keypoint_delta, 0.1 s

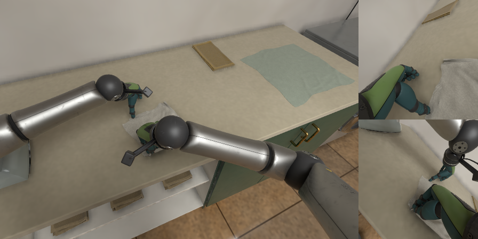R -93 519 306, 0 100 0, -63 0 78, 0, tips 14 43 124, 22 50 125, 3 50 126, -12 47 122, -28 49 110. L -172 530 517, -1 100 6, -10 6 -99, 86, tips 15 4 124, 21 -97 125, 4 -97 126, -13 -98 121, -28 -97 106. Camera 547, 0 77 64, 100 0 0

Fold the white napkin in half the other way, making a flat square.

R499506498500500501500500501t506538477i496477488m501487492r500500500l500500500 L500501500500499505499499496t499500500i500500500m500500500r500500500l500500500
